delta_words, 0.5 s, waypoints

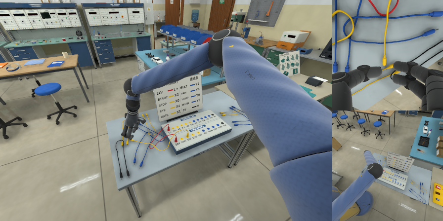R -225 673 599, -17 98 -4, -34 -10 -93, 22, tips 0 -23 158, 15 21 160, -15 21 160. Base. Head -5 38. Camera 751, 0 62 78, 100 0 0

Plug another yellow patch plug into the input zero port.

R left 4 down 75 away 4 tipleft 1 close 1t500500500i500500500m500500500 B500500500
